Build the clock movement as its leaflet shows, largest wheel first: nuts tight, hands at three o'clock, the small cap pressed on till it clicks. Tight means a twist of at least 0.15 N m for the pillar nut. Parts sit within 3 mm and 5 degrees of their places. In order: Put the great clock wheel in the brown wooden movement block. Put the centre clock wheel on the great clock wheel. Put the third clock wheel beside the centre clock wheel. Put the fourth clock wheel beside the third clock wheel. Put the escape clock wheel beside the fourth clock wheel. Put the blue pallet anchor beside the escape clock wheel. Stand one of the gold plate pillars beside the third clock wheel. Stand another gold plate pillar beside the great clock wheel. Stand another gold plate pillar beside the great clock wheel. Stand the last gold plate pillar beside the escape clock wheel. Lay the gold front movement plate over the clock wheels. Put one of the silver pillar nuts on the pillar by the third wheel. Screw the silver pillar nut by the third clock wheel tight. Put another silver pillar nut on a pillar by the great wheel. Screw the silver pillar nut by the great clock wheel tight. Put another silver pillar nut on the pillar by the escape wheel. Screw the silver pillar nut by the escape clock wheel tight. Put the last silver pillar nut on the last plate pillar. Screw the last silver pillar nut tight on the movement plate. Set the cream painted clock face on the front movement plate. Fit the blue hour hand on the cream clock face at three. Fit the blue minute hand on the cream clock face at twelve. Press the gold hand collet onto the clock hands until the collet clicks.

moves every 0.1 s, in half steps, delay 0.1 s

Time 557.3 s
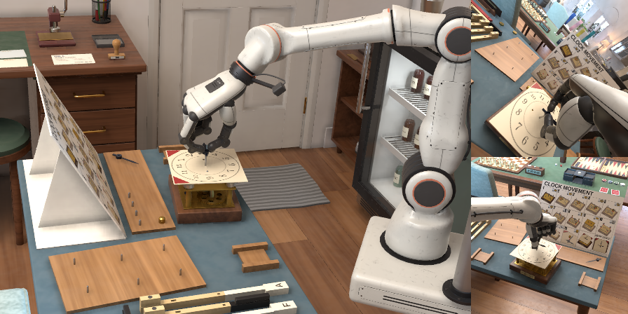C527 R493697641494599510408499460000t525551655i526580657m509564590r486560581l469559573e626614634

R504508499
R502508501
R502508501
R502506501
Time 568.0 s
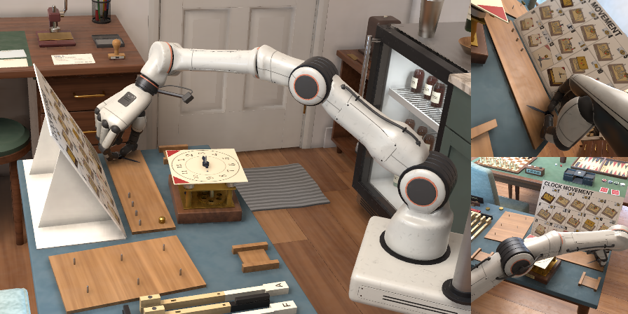C527 R435729689482598508437495423001t524549654i526581656m509562596r486559586l469557578e557658668

R502490500
R502484500t500504499i500497499
R502482500i500497499
R502480500t500504498i500496498m500501499r500500499l501501499
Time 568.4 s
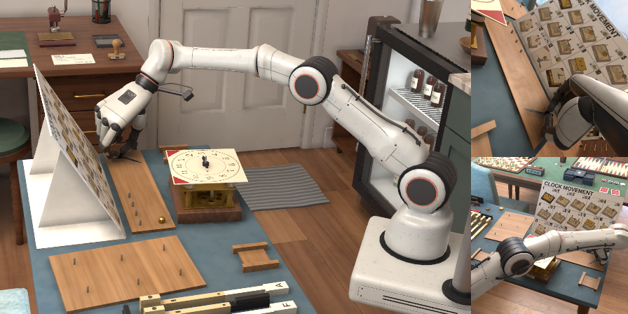C527 R435727689482598508437495423000t524551654i526580656m509562596r485559586l469557578e557658668

R502486500t501505498i501495498m500501498r500501498l500501498
Rt501506498i501494498m500501497r500501497l500501497
Ri501493497m500501497r500501497l500501497
Rt500507497m500501497r500501497
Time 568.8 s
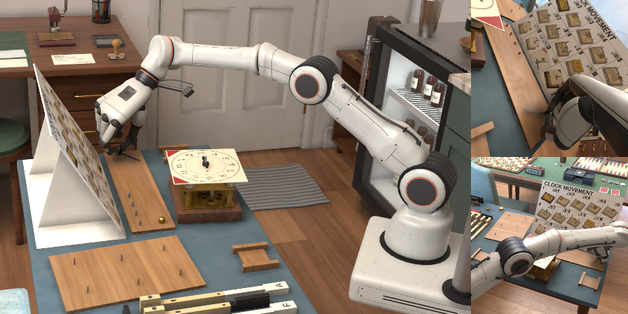C527 R435725689482598508437495423000t525551655i526580657m509563593r486559583l469558575e557658668

Rm500501497r500501497l500501498
R507498496497504495500
R511500493491508490500
R514502490488510486500
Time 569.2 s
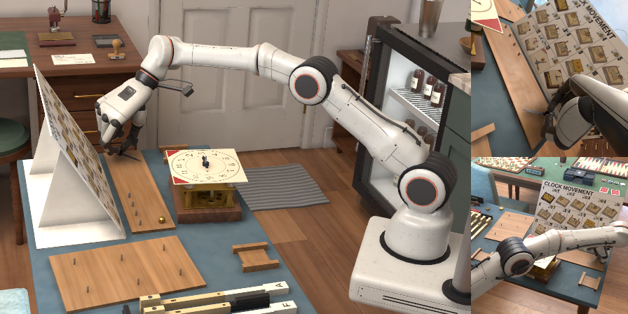C527 R436725688485599506435495424000t524551655i526579657m509564590r486560580l468559573e557658668

R518502489486512485500
R518500489486512487500
R515500492489508490500
R509504496495504495500
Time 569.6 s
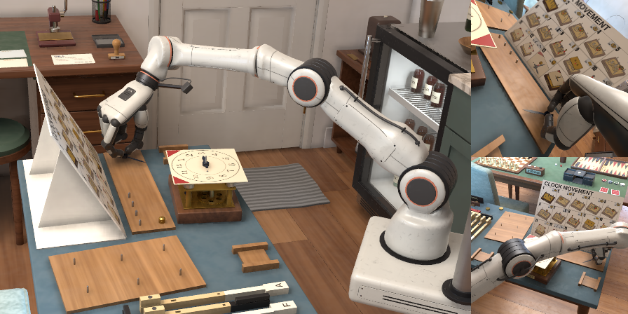C527 R440726686495600498428495431000t524551655i526579657m509564590r486560580l468559573e556660669

R504508499
R502508500
R502508500
R502504500
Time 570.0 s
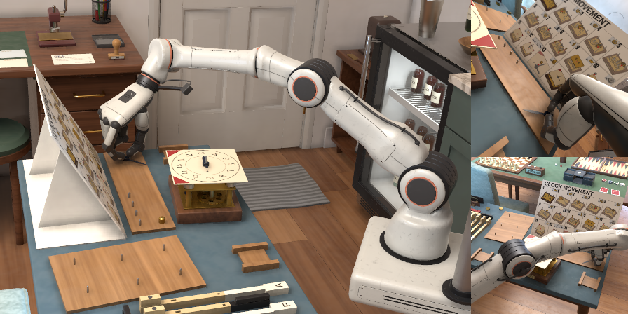C527 R440728686496600496427495432000t524551655i526579657m509564590r486560580l468559573e556660669

R502502500
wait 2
Rt501504498i501496498
Rt500499500i500499500
Ri500501500
Rt500498500i500502500
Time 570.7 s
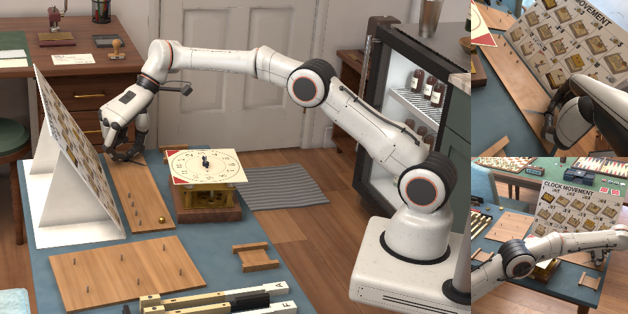C527 R440728686496600496427495431000t524550655i526579657m509564590r486560580l468559573e556660669

R502500500t500497500i500503500
Rt500497500i499504500
Rt500492500i499509500m500499506r500499502l501498503
Rt500495500m500499508r500497509l501498504
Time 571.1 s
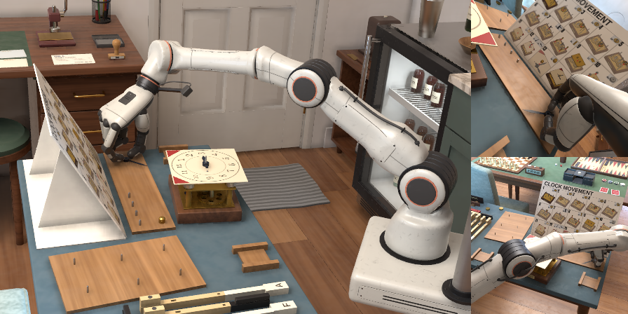C527 R440729686496600496427495431005t524547655i525583657m509564590r486560580l468559573e556660669

Ri499506500m500500508l501497508
Rm499500508r500499504
Rm499499507r500500503l500500504
Rr500500503l501500502
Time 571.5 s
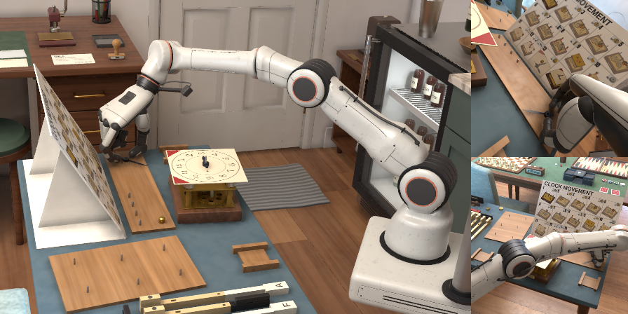C527 R440729685496600496427495431013t524542655i524591657m509563601r486557588l469556581e556660669

Rl501500503
Rm500500502r500500503
Rr500500503
Rl500500501
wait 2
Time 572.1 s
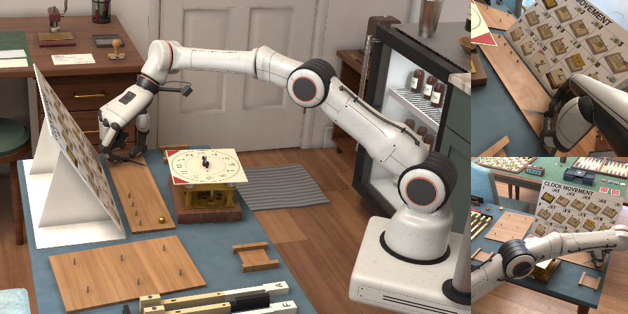C527 R440729686496600496427495431013t524542655i524591657m509562605r486557594l470556584e556660669

R504500499500506500500
R504500499500510500500
R504502499500508500500
R504506499500504500500
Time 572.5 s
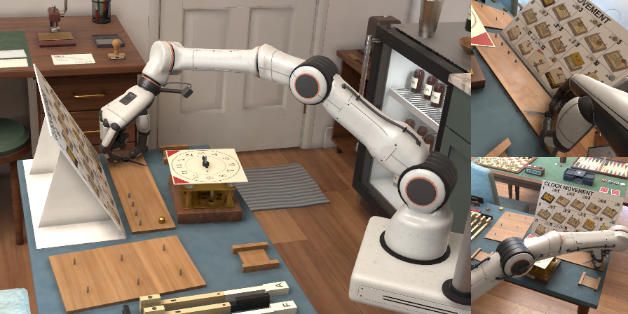C527 R440729685496600496424495435013t524542655i524591657m509562605r486557594l469556584e557658668

hold
hold
Rt501502500i501496499
Rt501504500i501494499
hold
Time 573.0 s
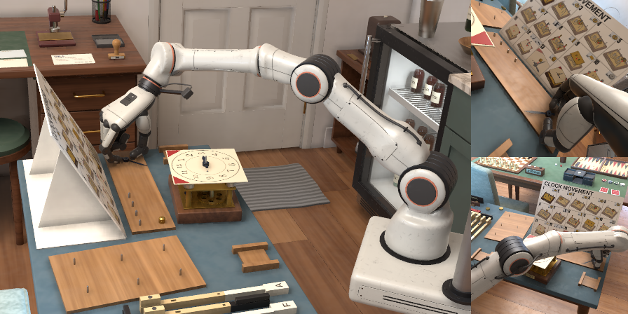C527 R441730685496600496424495436012t524543654i525591657m509562605r486557594l469556584e558657668

Ri500495500
Rt500502500i500496500
Ri500495500
Rt500503500i501495500
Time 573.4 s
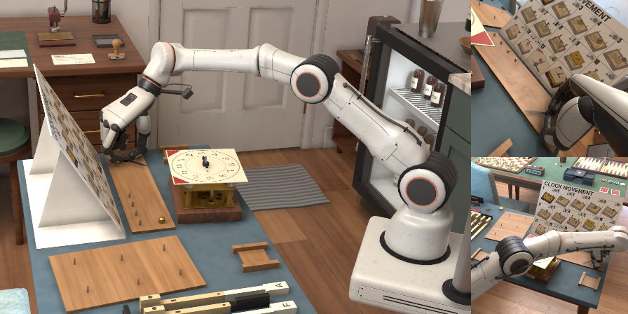C527 R441730685496600496424495436005t525547654i525585656m509562605r486557594l469556584e558657668

Rt500503500i501495500
Rt500504500i501495500
R502498500t500500499i500499500
Rt500502499i500497498m500500497r500500497l501500498
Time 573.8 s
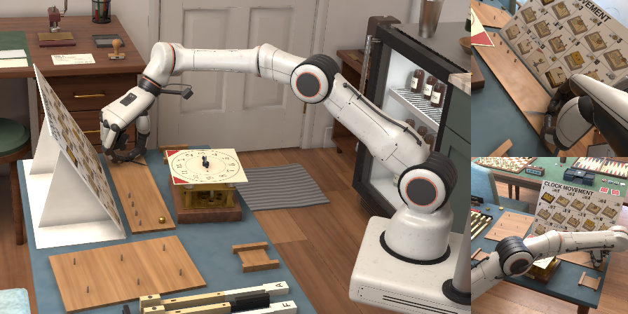C527 R440730685496600496424495436001t525549654i526581657m509562605r486557594l469556584e558657668

Rt501505497i501495496m500500495r500500496l501501496
Rr500500496
Rt501507498i501494498m500500495r500500496l501501496
Rm500500496r500500496l501501497
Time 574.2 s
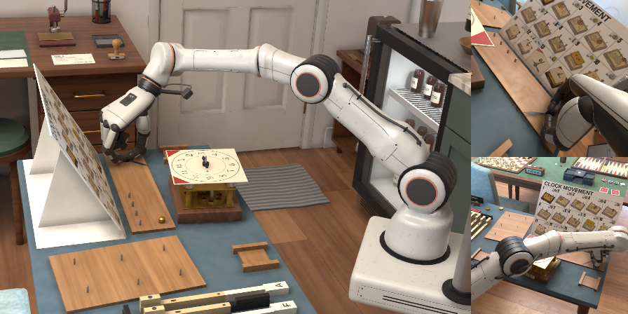C527 R440730685496600496424495436000t525549653i527580655m509562601r486557590l470557581e557657668

Rm500500496r500500496l501501497
Rm500500496r500501496l500501497
Rm500500496r500501496l500500497
Rm500500496r500501496l500501497
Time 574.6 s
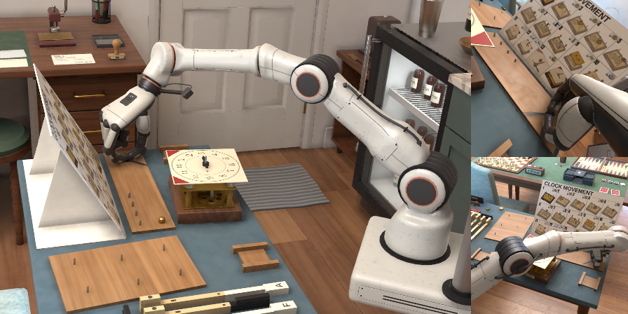C527 R441730685496600496424495436000t525549654i526579656m509562596r486557586l470558577e558657668

R502498500m500500496r499501496l500501497
R502496500
R502490500m500501497r499502498l500501498
R502484500
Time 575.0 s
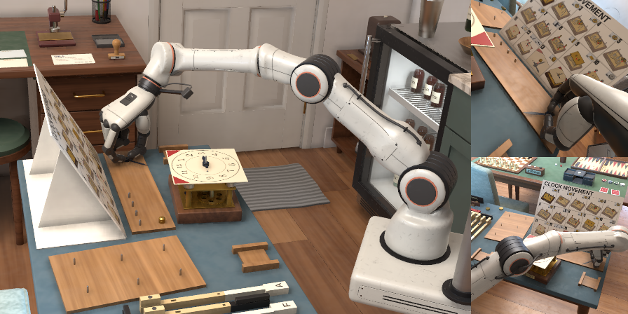C527 R441730685496600496424495436000t525550654i526579656m509562591r486558581l469559574e558657668

R502480500
R502480500t501507497i501493497m500501500r500502499
R502486500
hold
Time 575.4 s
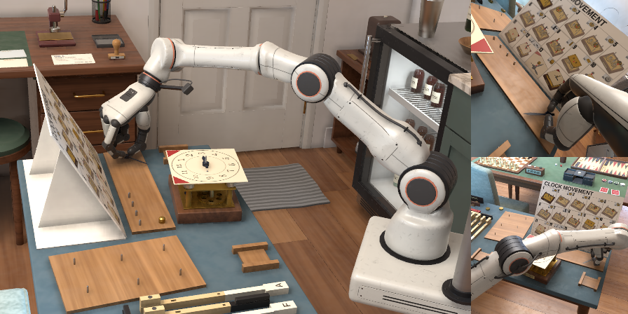C527 R441726685496600496424495436000t525550654i526579657m509563589r486560580l469560572e558656668

hold
R502488500500508500500
R504476499500514500500
R509462496500522500500
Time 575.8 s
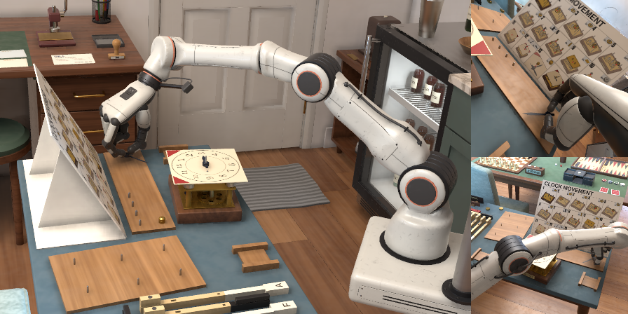C527 R441725685496600496422495437000t525550654i526579657m509564589r486561579l469560572e558655667

R513456493500530500500
R516450488500536500500
R521456484500538500500
R524462482500538500500
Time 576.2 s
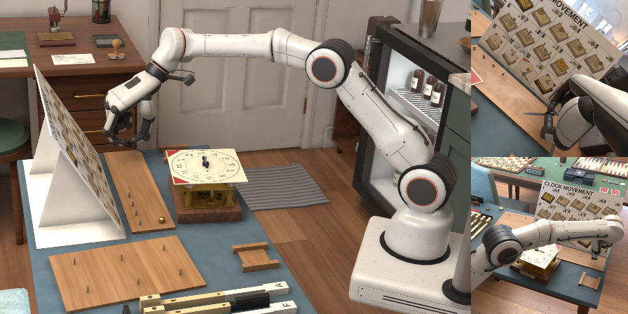C527 R443716684496600496411495456000t525550654i526579657m509564589r486561579l469560572e566643662

R526464479500536500500
R528468479500536500500
R530472478500536500500
R529474476500536500500
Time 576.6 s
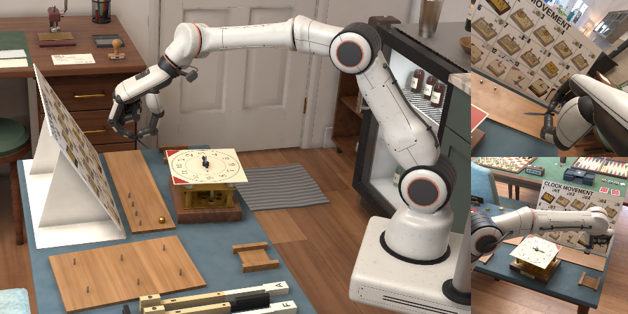C527 R448709680495600496402494483000t525550654i526579657m509564589r486561579l469560572e577631654

R530476478500538500500
R530478478502538500500
R530482478501536498500
R531482476500536498500
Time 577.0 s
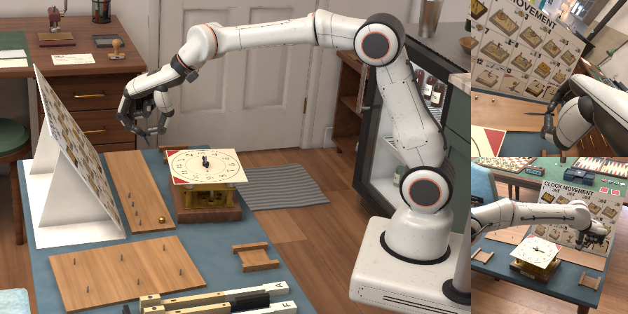C527 R454704675493600497401494512000t525550654i526579657m509564589r486561579l469560572e588623646

R529484476500536500500
R531486476502538500500
R531488476501538498500
R530488478501538498500
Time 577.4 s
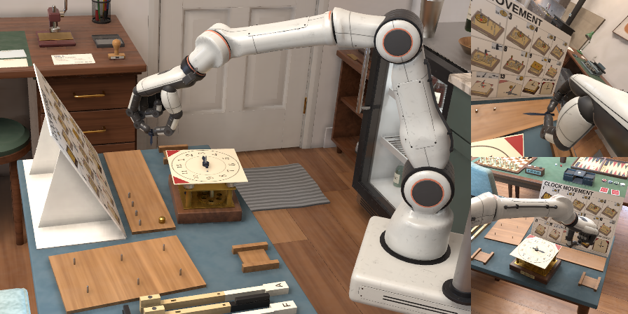C527 R460701670492600497408493539000t525550654i526579657m509564589r486561579l469560572e597619641

R530488478501538498500
R532488478501536498500
R532490478500538498500
R532492478500538498500
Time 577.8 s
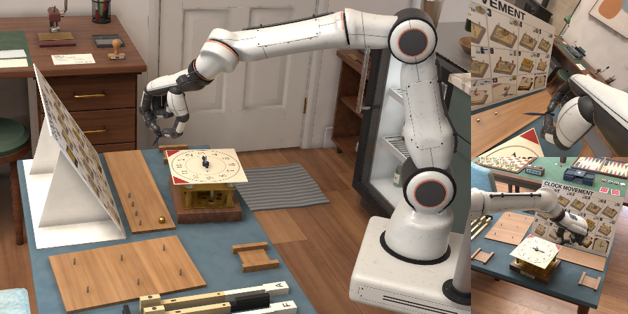C527 R465699665491600499421494561000t525550654i526579657m509564589r486561579l469560572e602618637

R529492476501538498500
R531492476501538498500
R531492476501536498500
R533494475500538498500
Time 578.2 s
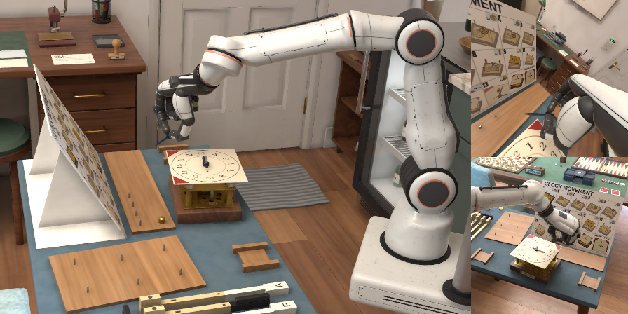C527 R472697659490600501444493583000t525550654i526579657m509564589r486561579l469560572e604617634

R533494475500538498500
R533496475500538498500
R534496473500538498500
R534498473500538498500
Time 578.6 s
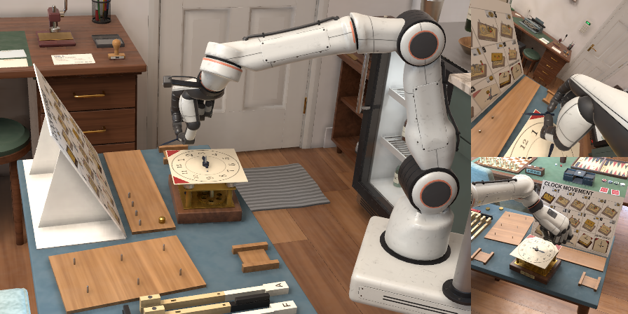C527 R479696654489599503470493595000t525550654i526579657m509564589r486561579l469560572e603617632

R536498472501536498500
R538498470500538498500
R538498470500538498500
R538502470499536496500
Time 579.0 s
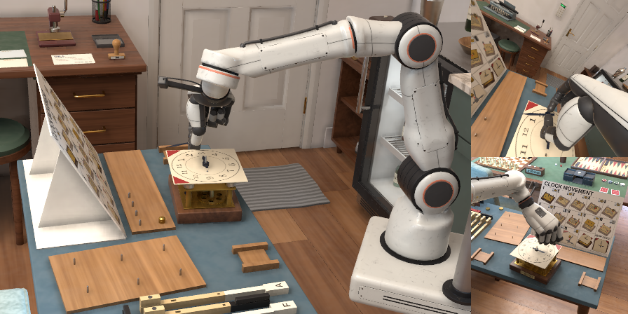C527 R487695648489599506498493600000t525550654i526579657m509564589r486561579l469560572e600618629

R538504470499534496500
R531506476500528498500
R522508482500520498500
R515504492499510496500
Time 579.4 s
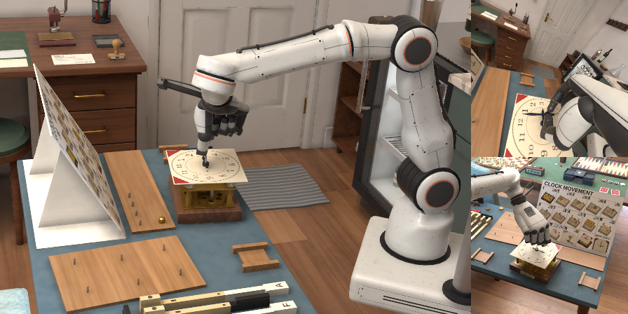C527 R495696641491599509523493597000t525550654i526579657m509564589r486561579l469560572e597619627

R506500499
hold
hold
R500500500
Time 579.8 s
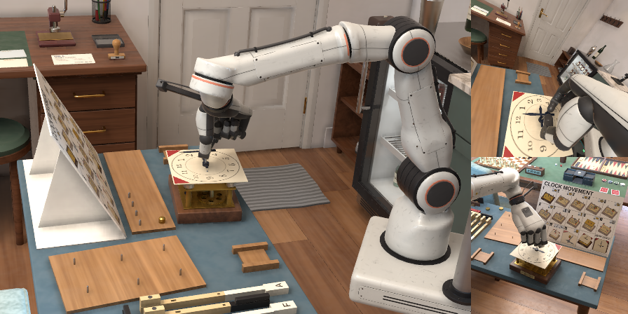C527 R496697640492599509527493596000t525550654i526579657m509564589r486561579l469560572e596620627

R498502499500502500500
R498506499
R500508500
R500508500
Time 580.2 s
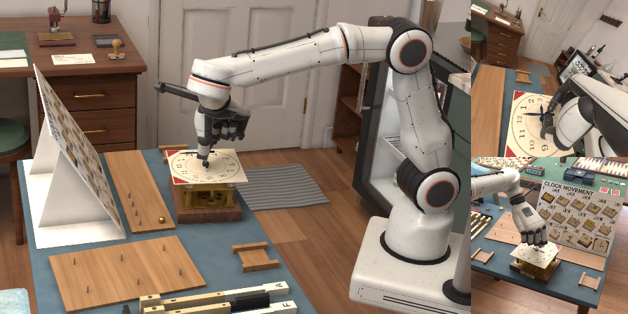C527 R495698640493599509528493596000t525550654i526579657m509564589r486561579l469560572e595620626

R502508500
R502506501
R502506501
hold
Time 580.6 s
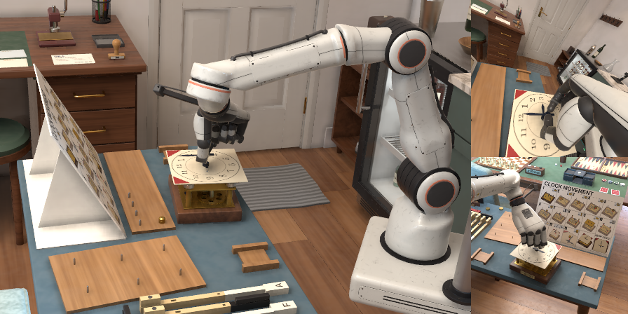C527 R495699640493599509528493596001t525550654i526579657m509564589r486561579l469560572e594620626

hold
hold
R503500503
R503494503
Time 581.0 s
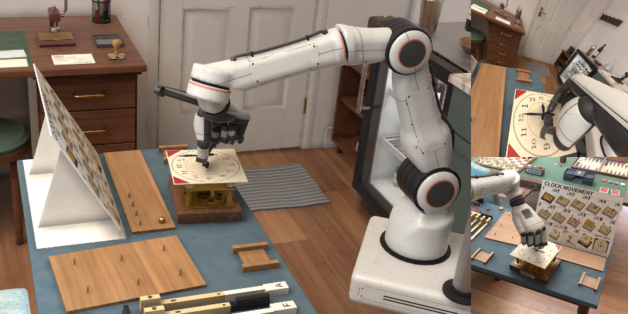C527 R495699640492599509528493596001t525549654i526579657m509564589r486561579l469560572e594620626

R502488501
R500486502
R502490501
hold
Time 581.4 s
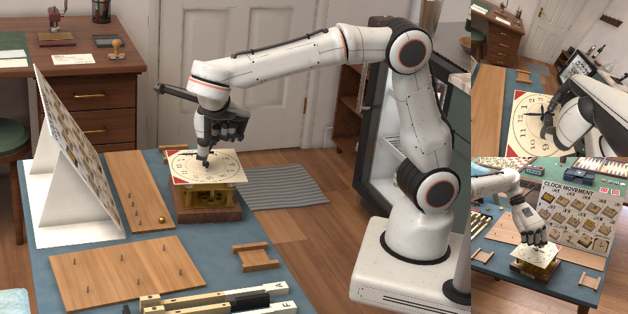C527 R495698640493599509528493596001t525550654i526579657m509564589r486561579l469560572e595620626

hold
hold
R502502501500502500500
R503506503
R503508503500502500500
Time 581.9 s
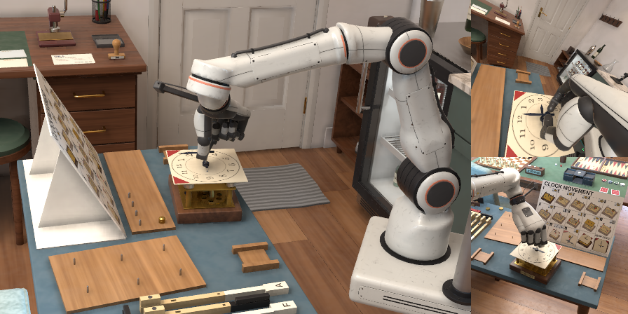C527 R495698640493599509528493596001t525550654i526579657m509564589r486561579l469560572e595620626

R502508501
R502508501
R502506501
hold
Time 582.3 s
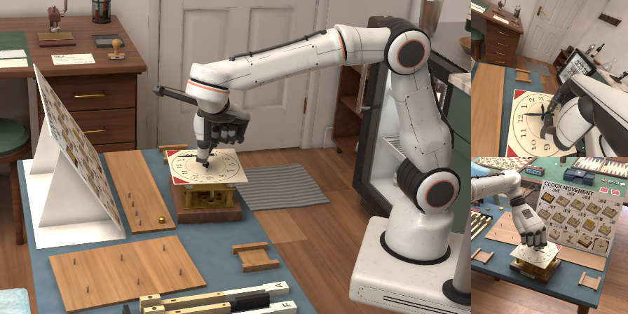C527 R495700640493599510529493595000t525550654i526579657m509564589r486561579l469560572e594620626

hold
R500500500
hold
hold
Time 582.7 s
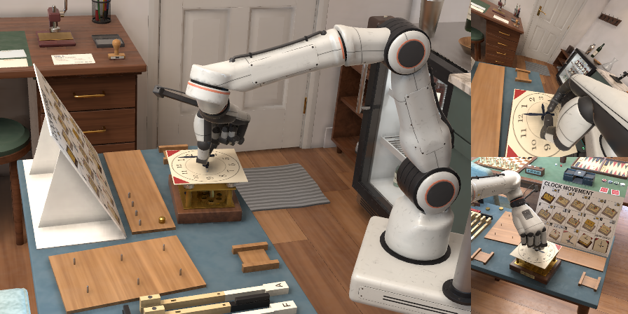C527 R495700640493599509529493595000t525550654i526579657m509564589r486561579l469560572e594620626

R502506500
R500512500500502500500
R500514500
R500512500
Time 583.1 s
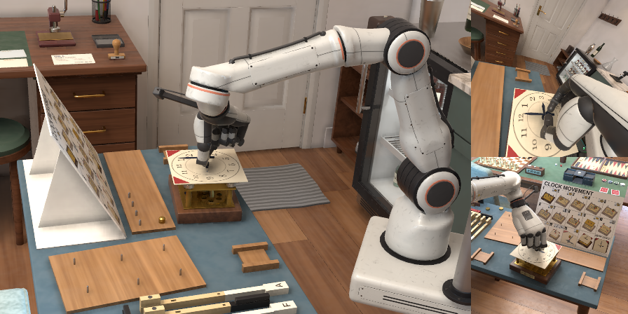C527 R495701640493599510530493595000t525550654i526580657m509564589r486561579l469560572e593621626

R502508500
hold
hold
Rt501505499i501494497
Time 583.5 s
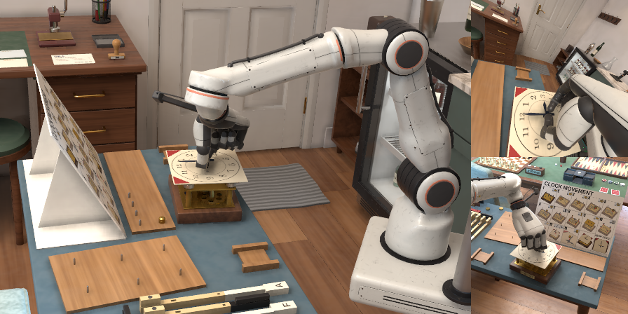C527 R495703640493599510530493595000t525550654i526580657m509564589r486561579l469560572e593621626

Rt500502500i500498499
Rt500499500i500501500
Rt500498500i500501500
Rt500497500i500502500
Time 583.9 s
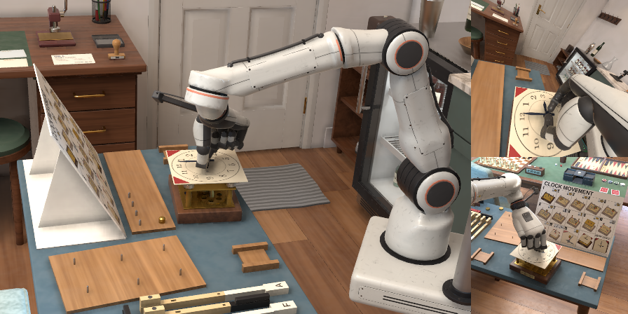C527 R495703640493599509530493595001t524550654i526581658m509564589r486561579l469560572e593621626

Rt500497500i500502500
Rt500494500i499507500m500499502r500499502l500499502
Ri499510499m500499508l500500504
Rt500497500i499507499m500497510r500497508l500498505
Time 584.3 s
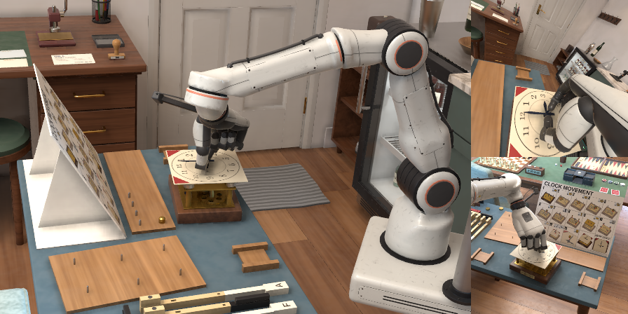C527 R495703640493599510530493595008t524545654i525586657m509563590r486561580l469559573e593621626

Ri500502499m500498510r500498505l501497508
Ri500499500m500500508r500496506l501498505
Rr500497505
Rm500501503l501500502
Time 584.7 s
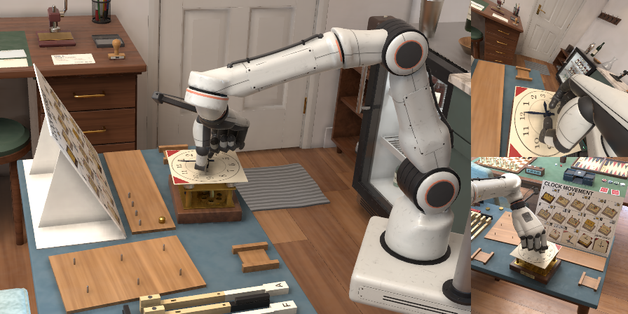C527 R495703640493599510530493595011t524544654i525590657m509561603r486557588l469557581e593621626

Rm500500502r500500503l500500502
Rr500501502l500500502
Rt500502501i500497500r500502503l501499503
Rt500504501i500495500l501499502
Ri500495500
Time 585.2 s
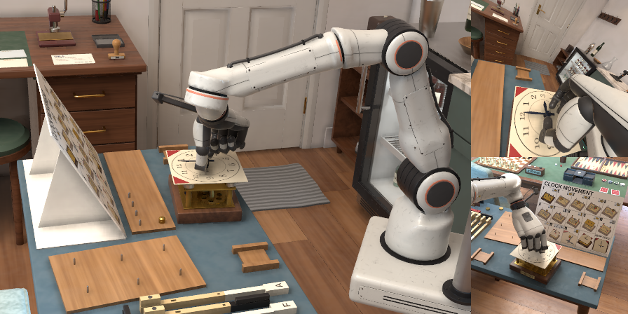C527 R495703640493599510530493595010t524544654i525590657m509561605r486556592l469556583e593621626

Rt500504500i501495500
Ri501495500
Rt500503500i501494500
Rt500503500i500494500
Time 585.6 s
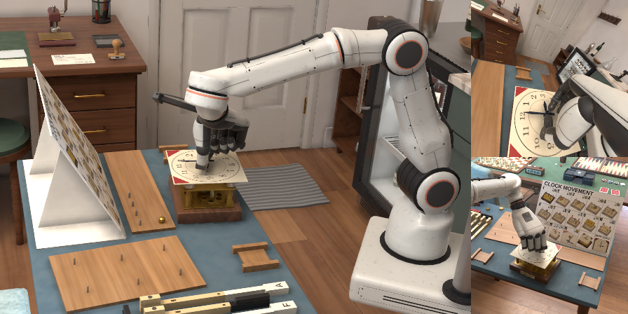C527 R495703640493599510530493595003t524549655i526584657m509561605r486557594l470556585e593621626

Rt500503500i500498500
Rt500500499i500498499
R502498501t501502498i501496497m500500498r500500498l500500498
R502496501m500500496r500500496l500500496
Rt501504499i501495498m500500495r500500496
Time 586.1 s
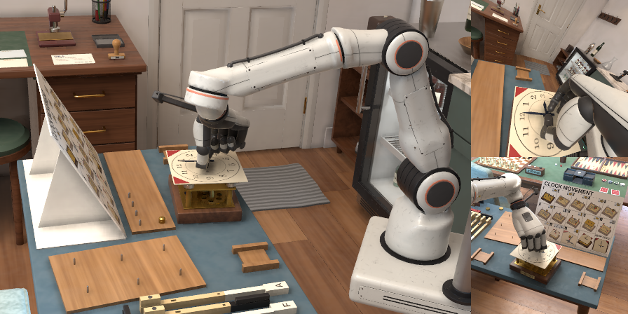C527 R495703640493599510530493595000t525550654i526580657m509561604r486557593l470556584e593621626

Rt500504499m500500495r500500496l501501496
Ri501495498m500500495r500500496l501501497
Ri501496498m500500496r500500496l501501497
Rt500502499m500500496r500501496l500501497
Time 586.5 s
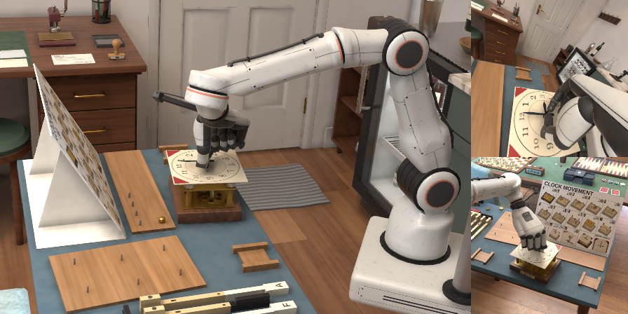C527 R495703640493599510530493595000t525551655i526580657m509562598r486557587l470557579e593621626

R500500502500492500500m500501497l500501497
R500500502500486500500r499502498
R502500501500488500500t500503498i500496498m500501498r499502498
Rt500503499
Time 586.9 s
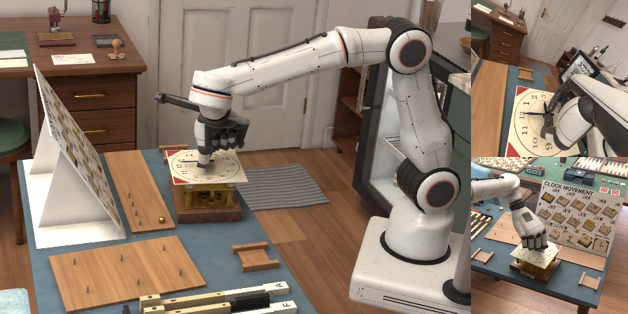C527 R495703640493599509524493597000t525550655i527580657m509562594r486558584l470558576e595620626

Ri500497499
R502502500
Rt501504498i501496498m500500499r500501499l500500499
Ri501495498m500501498r500501498l500501498
Ri501496498l500501499
Rt500501500i500499500m500500501r500499500l501500500
Rt500499500i500501500r500499501l500499502
Rt500498500
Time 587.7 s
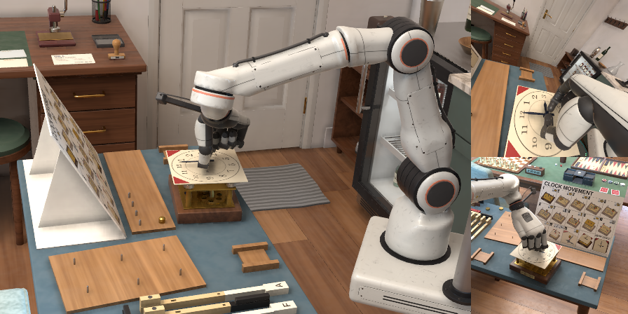C527 R495703640492599509523493597000t524551654i526580657m509563592r486559582l469558574e596620626

Rt500497500i500502500r500500501l500500501
Rt500497500i499503500
Rt500494500i499508500m500499502r500500502l501500501
Ri498509500m500499507r500500504l501500502
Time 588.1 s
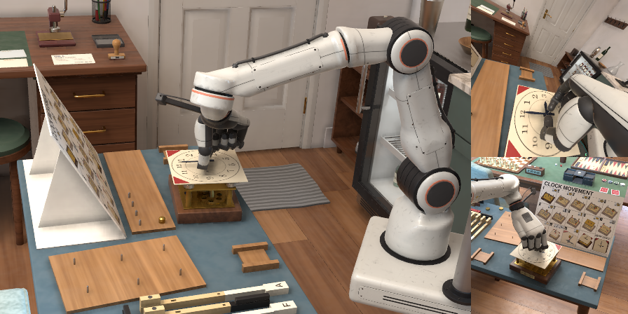C527 R495703640493599509523493597004t524547654i526583657m509563593r486559583l469558575e595620626

Rt500497500i499506500m500500508r500500505l500500504
Rm500500508r500500505l500500504
Ri500499500m500500503
Rm500500503r500500503l500500502
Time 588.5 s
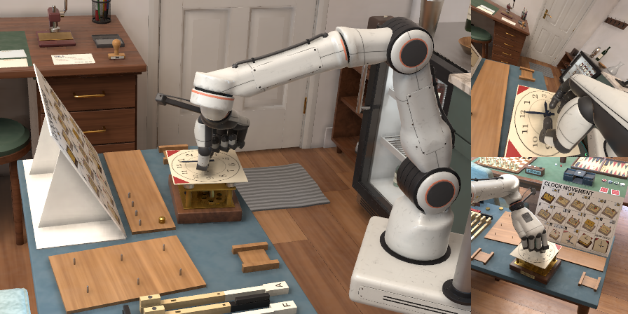C527 R495703640493599509523493597012t524543654i524591657m509562602r486559589l469558580e595620626

Rm500500503r500500503l500500502
hold
Rr500499502l501499501
Rt500499501i500501500l501499501
R502494501r500499501
R502488501t500499500r500499501l501499501
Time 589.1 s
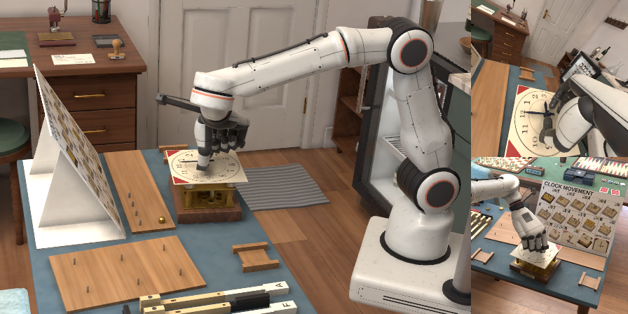C527 R495703640493599509523493597012t524543655i525590657m509562605r486558593l469557583e595620626

R502482501l501499501
R500476502500498500500
R495472505500484500500l500499501
R492470508498470500500
